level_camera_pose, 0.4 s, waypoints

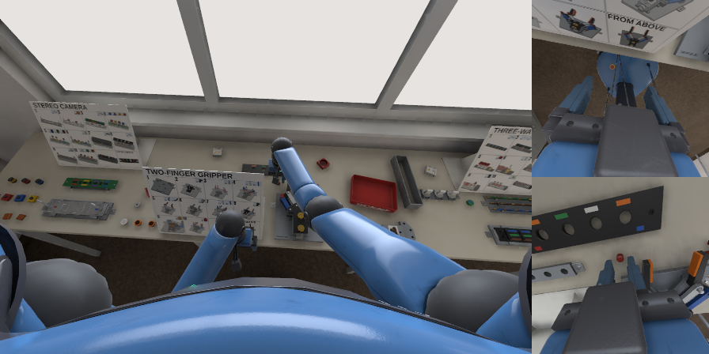R 59 843 494, 1 100 0, 100 -1 -6, 26. L -92 775 187, 0 100 0, 100 0 -7, 94. Base. Camera 886, 0 86 51, 100 0 0
R515711374501600500600499494026 L477694297500600500600500493094 B500500500

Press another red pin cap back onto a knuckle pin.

R515717374500600500600500494026
